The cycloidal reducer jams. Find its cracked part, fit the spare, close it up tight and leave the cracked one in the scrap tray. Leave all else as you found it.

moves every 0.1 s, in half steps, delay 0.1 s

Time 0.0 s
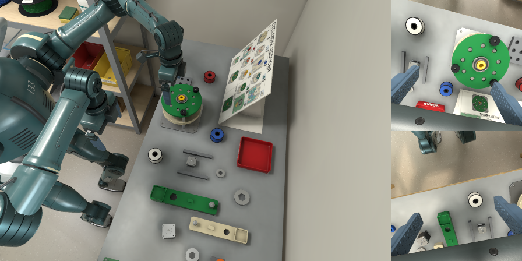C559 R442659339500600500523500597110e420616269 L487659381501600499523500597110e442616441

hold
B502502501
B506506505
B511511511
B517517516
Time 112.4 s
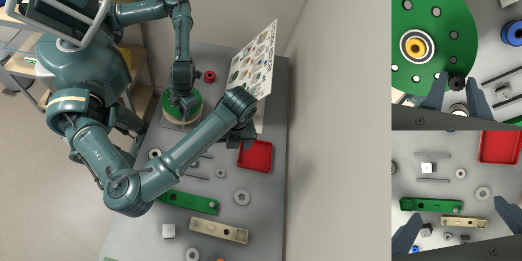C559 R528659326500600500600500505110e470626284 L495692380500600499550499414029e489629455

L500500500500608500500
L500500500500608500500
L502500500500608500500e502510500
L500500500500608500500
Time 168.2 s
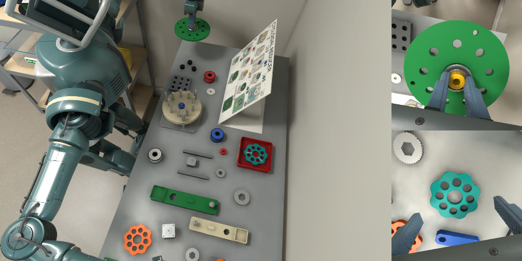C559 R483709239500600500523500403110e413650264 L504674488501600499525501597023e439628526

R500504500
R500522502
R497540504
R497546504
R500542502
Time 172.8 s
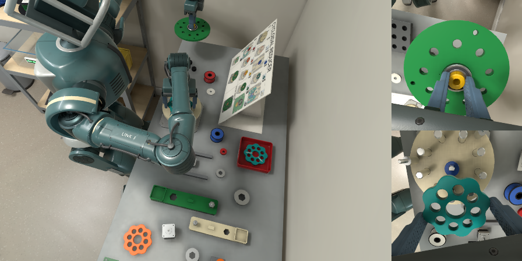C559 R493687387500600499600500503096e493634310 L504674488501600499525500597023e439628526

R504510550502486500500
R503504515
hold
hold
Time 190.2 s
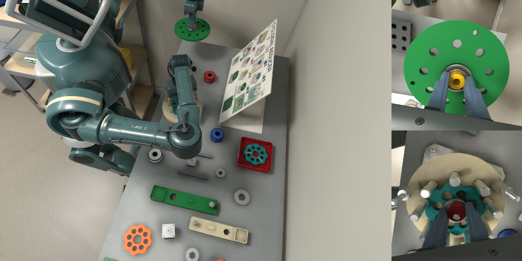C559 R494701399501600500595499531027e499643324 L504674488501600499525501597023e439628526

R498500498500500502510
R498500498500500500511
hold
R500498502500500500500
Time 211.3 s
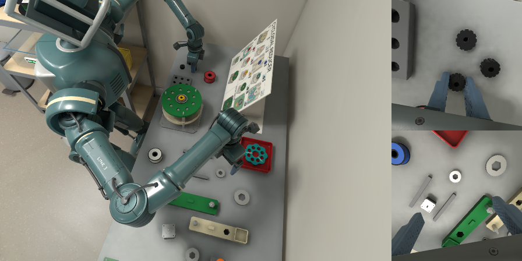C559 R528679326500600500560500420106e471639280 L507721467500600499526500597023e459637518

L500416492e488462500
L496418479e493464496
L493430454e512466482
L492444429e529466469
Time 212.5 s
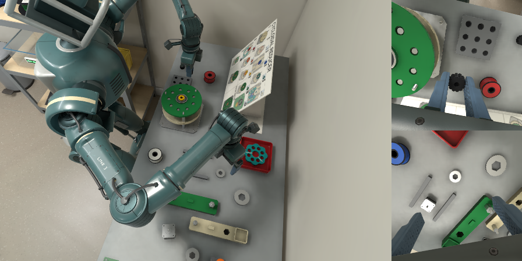C559 R528679326500600500560500420106e471639280 L501687425500600500525500597023e474615494

L488498398
L486500397
L486500397e523494409
L488502400e515494407
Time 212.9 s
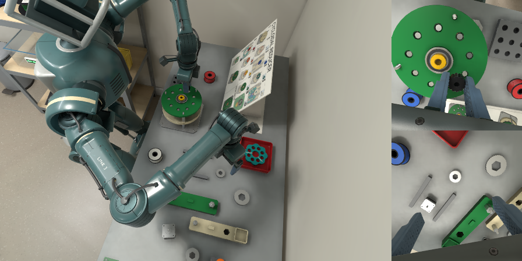C559 R528679326500600500560500420106e471639280 L498686402500600500525500597023e481614474

L488510406
L490516420
L495512456
L498504487498500498500
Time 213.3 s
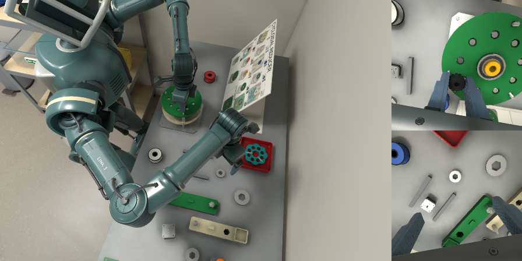C559 R528680326500600500560500420106e471639280 L495688382499600500526500597023e484615454

hold
hold
L500510500
L500520502
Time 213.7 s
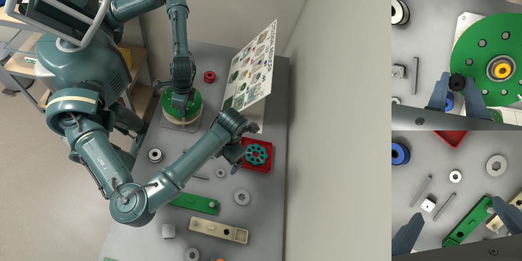C559 R528679326500600500560500420106e471639280 L495688380501600499525501597023e484615453

L502520502
L502514500
L500508500
hold
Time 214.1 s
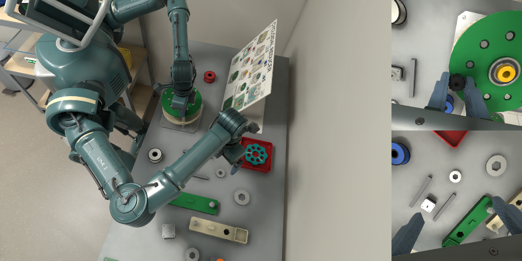C559 R528679326500600500560500420106e471639280 L495692380500600499526501597023e485617453

hold
L500502500500546500500
L500504500502592500500e507518504
L500504500502608500500
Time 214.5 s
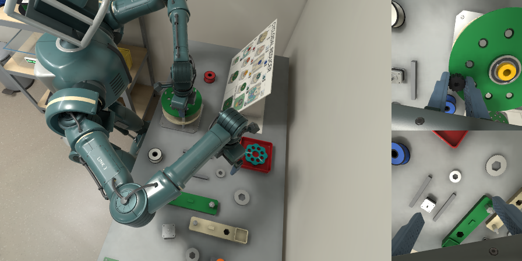C559 R528679326500600500560500420106e471639280 L495692380500600499539501592023e486618453

L500504500500610500500
L500504500500610500500e507520506
L500504500502610500500
L500504500502610500500
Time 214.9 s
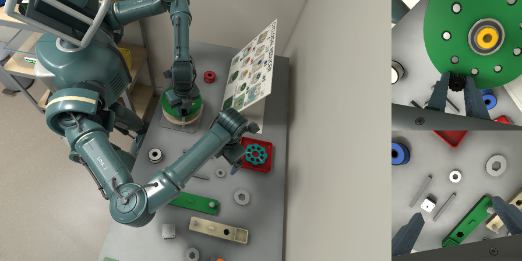C559 R528679326500600500560500420106e470639280 L495692380500600499594500534023e488623454

L500502500500610500500
L500502500500610500500e505518503
L500502500500610500500
L500502500500608500500
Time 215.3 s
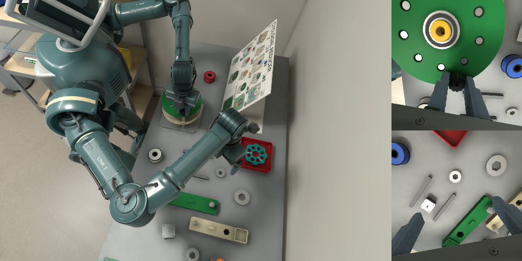C559 R528679326500600500560500420106e470639280 L495692380500600499588499453023e489627455

L500502500500608500500e504516503
L500502500500608500500
L500502500500610500500e502510500
L500502500500610500500
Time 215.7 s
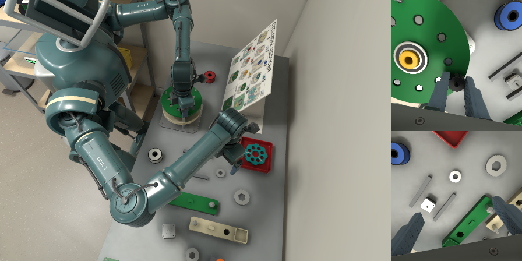C559 R528680326500600500560500420106e470639280 L495692380500600499526499403023e490631456

L498502500502608498500
L500502500500608500500
L498502500500610500500e502512500
L500502500500610500500
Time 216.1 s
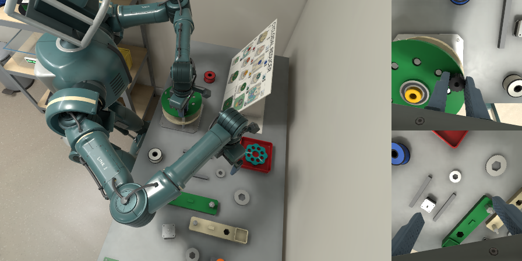C559 R528679326500600500560500420106e471639280 L495692380500600499446499416023e491635456

L500502500502600500510
L500502500502560500507
L500502500500520500500
hold
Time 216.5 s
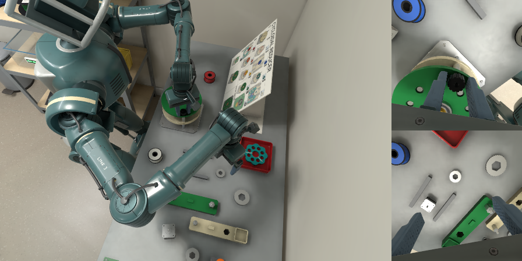C559 R528679326500600500560500420106e470639280 L495692380500600499405500469031e491637456

L500500502500500500500
hold
hold
L500500500500454500500e498486500
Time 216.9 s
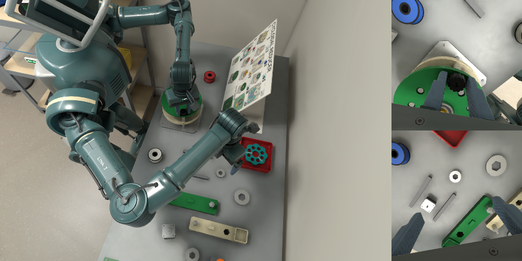C559 R528679326500600500560500420106e471639280 L495692380501600499405500470030e491637456

L500500500500408500500
L500498498498394500500
L498500498498394500500e498488500
L500500500500392500500
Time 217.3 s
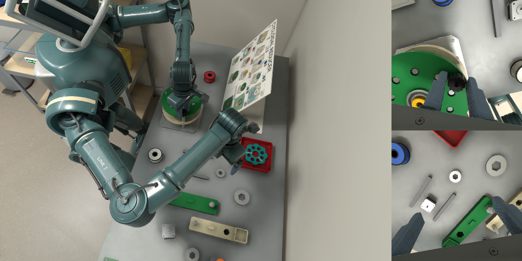C559 R528679326500600500560500420106e471639280 L495692380500600499442499419030e491635456

L500500500500392500500
L500500500500392500500e496482499
L500500500500392500500
L500500500500392500500
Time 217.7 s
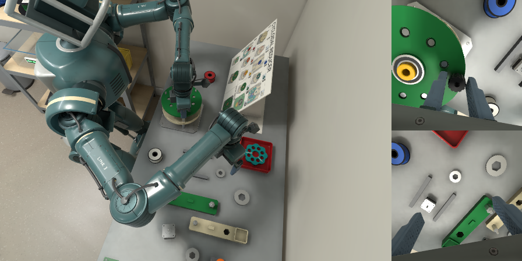C559 R528680326500600500560500420106e471639280 L495692380500600499521499402030e490632456

L500500500500392500500e496484499
L500500500500392500500
L500498500500394500500
L500500500500394500500e494478499
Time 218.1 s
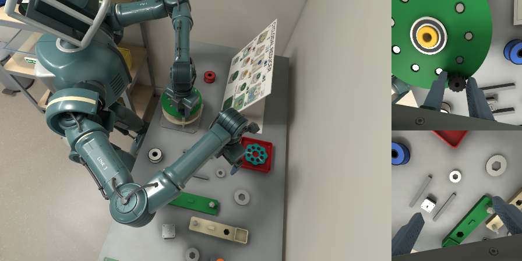C559 R528679326500600500560500420106e471639280 L495692380500600499586499449030e489628455

L500500500500392500500
L500500500498392500500
L500500500498392500500e495482497
L500500500500392500500
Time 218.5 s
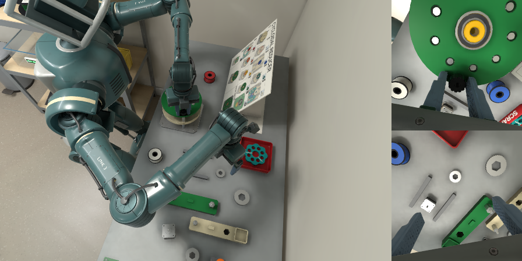C559 R528679326500600500560500420106e471639280 L495692380500600499596500528030e488624455

L500500500500392500500e491476492
L500500500500392500500
L500498500500392500500e489474492
L500498500500394500500
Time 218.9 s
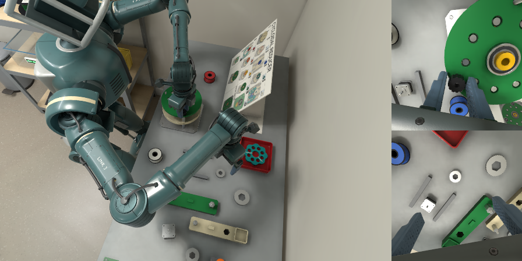C559 R528680326500600500560500420106e471639280 L495692380500600499544500590030e486619453

L500500500498394500500e487472491
L500500500498392500500
L500500500500392500500
L500500500500392500500e484472487
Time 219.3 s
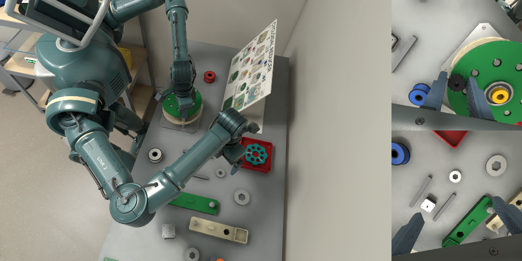C559 R528679326500600500560500420106e471639280 L495692380501600499464501593030e484613451

L500500500498392500500
L498500500500394500500e479468483
L500500500500402500500
L500498500500438500500
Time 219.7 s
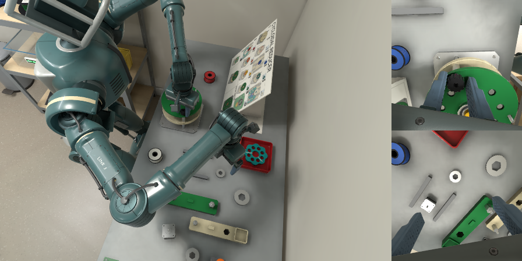C559 R528680326500600500560500420106e471639280 L495693380500600500407501538030e480607448

hold
L500500500500498500500
hold
L500500500500500500489
hold
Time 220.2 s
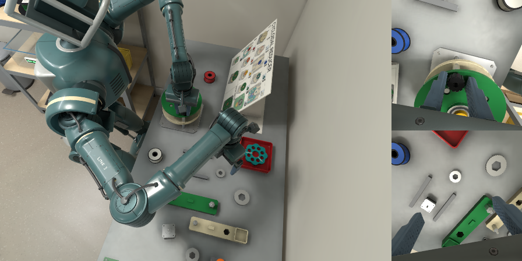C559 R528679326500600500560500420106e471639280 L495692380500600499402500520030e478605447

hold
hold
L498500500500508500500
L498500500500546500494
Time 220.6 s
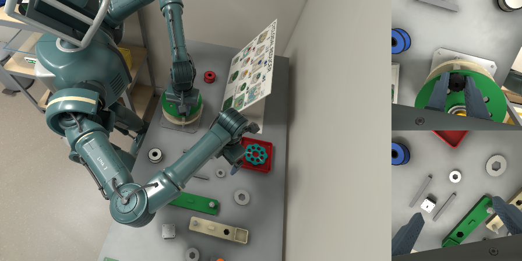C559 R528679326500600500560500420106e471639280 L495692380500600499402501520024e478605447

L500500500500586500500e516522513
L500500500500604500500
L500500500500608500500
L500500500500608500500e516528513
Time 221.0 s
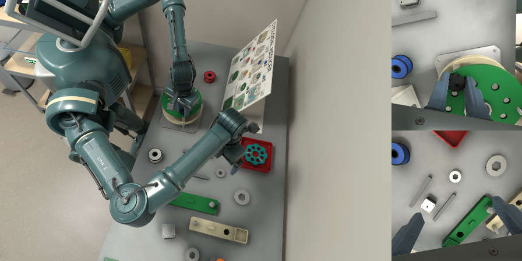C559 R528679326500600500560500420106e470639280 L495692380501600499427501568024e481609449

L500502500500608500500
L500502500502608500500
L500502500502606500500e513526507
L500502500500606500500
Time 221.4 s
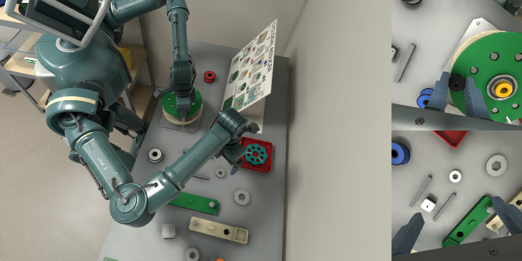C559 R528679326500600500560500420106e470639280 L495692380501600499501501600024e485616452

L500502500500608500500e509522506
L500502500502608500500
L500502500502608500500
L500502500500608500500e507522504
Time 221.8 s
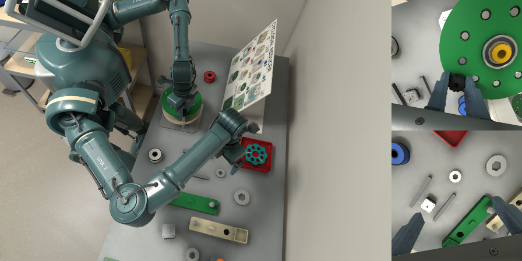C559 R528680326500600500560500420106e470639280 L495692380500600499574500567024e487621454

L500502500500608500500
L500502500500608500500
L500502500500608500500e504514501
L498502500500608500500
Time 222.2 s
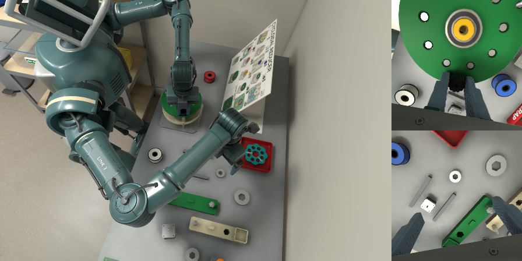C559 R528679326500600500560500420106e470639280 L495692380500600499600500491024e489627455

L498502500500606500500
L498502500500606500500
L498502500500608500500e503512496
L498502500502608500500
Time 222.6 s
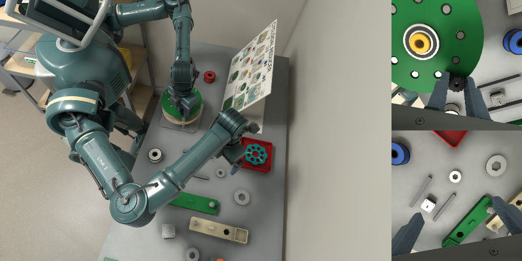C559 R528679326500600500560500420106e471639280 L495692380500600499561499421024e490630456

L498502500500608500500
L498502500500608500500e504516503
L498502500502608500500
L498502500500610500500e502510500
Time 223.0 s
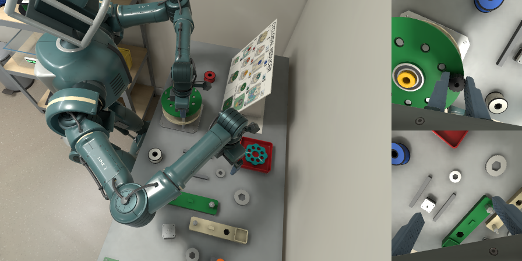C559 R528679326500600500560500420106e471639280 L495692380500600499484499401024e490633456

L498502500500608500500
L498502502502608500500
L498502502502600500510
L498502502500562500506e500502500
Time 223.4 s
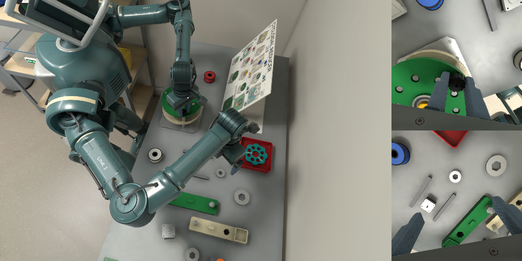C559 R528680326500600500560500420106e470639280 L495692380500600499416500445024e491636456

L500500500500522500500
hold
hold
L500500500
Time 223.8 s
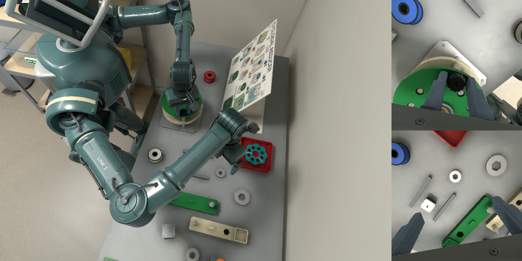C559 R528679326500600500560500420106e470639280 L495693380500600499404500471030e491636456

hold
hold
L500500500500454500500
L500500500500408500500
L500500500500392500500e498488500
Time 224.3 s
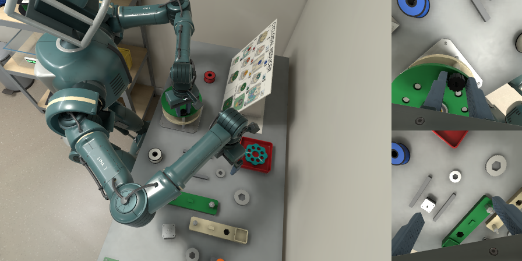C559 R528679326500600500560500420106e471639280 L495693380500600499414500448030e491636456

L500500500500392500500
L500500500500392500500
L500500500500392500500e498486502
L500500500500392500500
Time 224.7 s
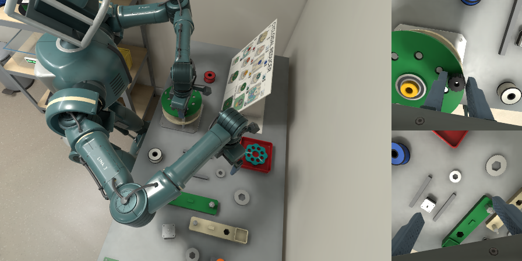C559 R528679326500600500560500420106e471639280 L495693380500600499480499402030e491634456

L500500500500394498500e496482499
L500500500500394500500
L500500500498392500500
L500500500500392500500e496482499
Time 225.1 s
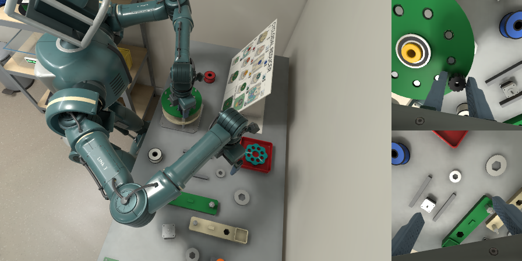C559 R528680326500600500560500420106e471639280 L495693380500600499558499419030e490631455

L500500500500392500500
L500500500500392500500
L500500500500394500500e495480497
L500500500500392500500
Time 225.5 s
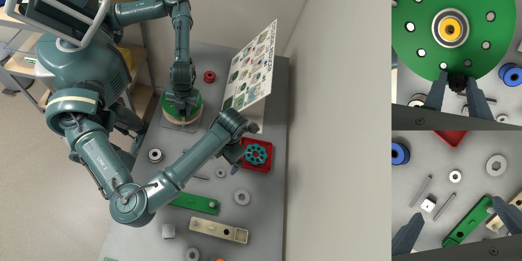C559 R528679326500600500560500420106e471639280 L495693380500600499599500488030e489628455

L500498500500392500500e493478496
L500500500498392500500
L500500500498394500500e493478494
L500500500500394500500
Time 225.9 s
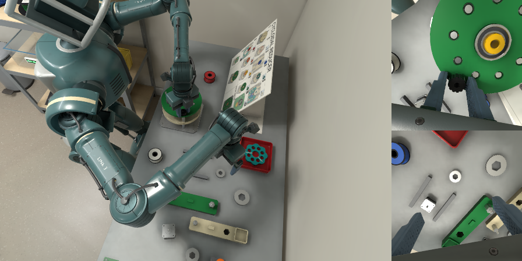C559 R528680326500600500560500420106e470639280 L495693380501600499576500565030e488623454

L500500500500392500500e490474490
L500500500500392500500
L500498500500392500500
L500498500498392500500e487474491
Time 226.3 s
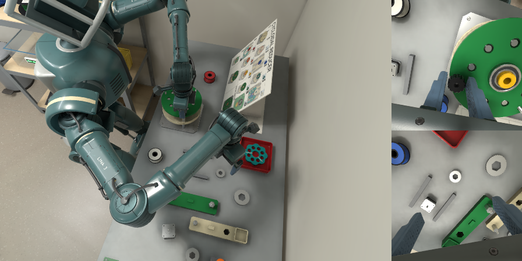C559 R528680326500600500560500420106e471639280 L495693380500600500504500600030e485617452

L500500500498394500500
L498500500500394500500e484470487
L500500500500392500500
L500500500498392500500e481470484
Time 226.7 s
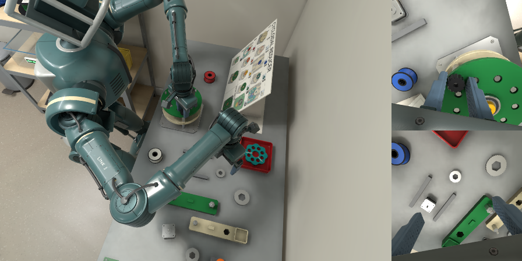C559 R528679326500600500560500420106e471639280 L495693380500600500430501571030e483611450

L500500500498400500500
L500498500500438500500
hold
L500500500500498500500
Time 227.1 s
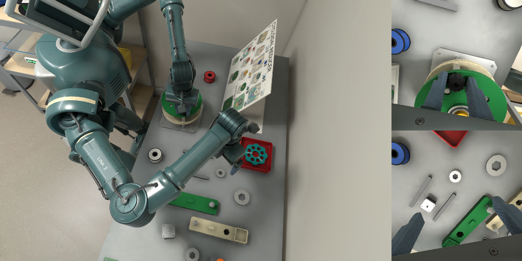C559 R528679326500600500560500420106e471639280 L495692380501600499402501520030e479606447

hold
L500500500500500500489
hold
hold
hold
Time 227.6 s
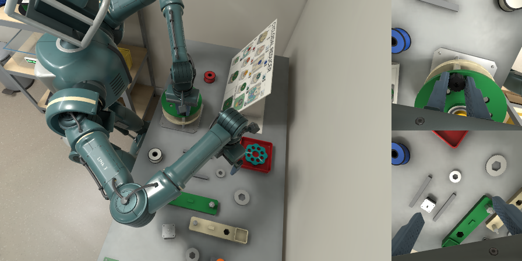C559 R528679326500600500560500420106e471639280 L495692380501600499402501520024e479606447

L498500500500508500500
L498502500500546500494
L498502500500586502500e518524514
L500502500500606502500
